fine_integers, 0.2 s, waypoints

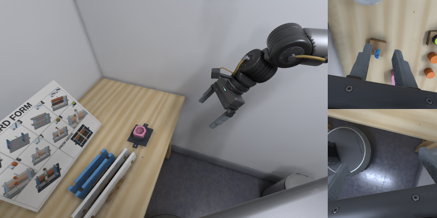R 435 -262 255, 6 50 -87, 99 -11 0, 110. L 4 742 139, 1 -1 -100, -74 -67 0, 33. Base. Head -14 49. Camera 125 -19 682, 64 -16 -75, -25 -97 0
43519,-26222,25534,-20390,-18310,-5503,11000,351,74215,13938,28691,-12718,128,3327,0,0,0,-2508,8515

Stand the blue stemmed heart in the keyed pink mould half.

43539,-26242,25510,-20392,-18308,-5498,11000,-1924,76962,12025,28699,-12880,-47,3327,4,1,1,-2495,8514
